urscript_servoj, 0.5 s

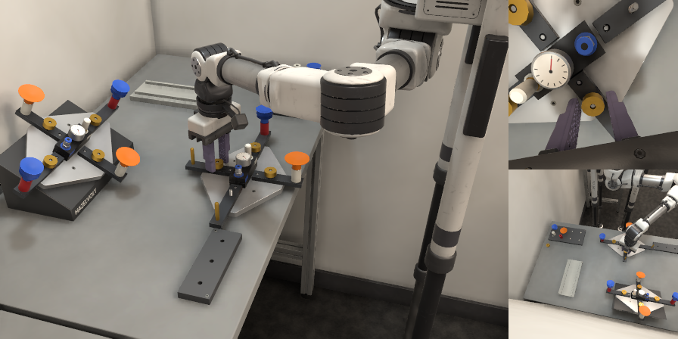R joints -86 100 96 127 -94 -80 -19, 595 148 900, 0 0 -100, 36 93 0, 32. Torso joints 648. Base. Camera 214 1105 1573, 25 -79 -56, -96 -29 -1
servoj([-1.4956, 1.7381, 1.6705, 2.2152, -1.6472, -1.3884, -0.3311])
rq_move(181)
set_torso([0.648])
set_base([0.000, 0.000, 0.0000])

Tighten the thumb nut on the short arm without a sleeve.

servoj([-1.4926, 1.7514, 1.6770, 2.2125, -1.6576, -1.3778, -0.8132])
set_base([0.000, 0.000, 0.0002])
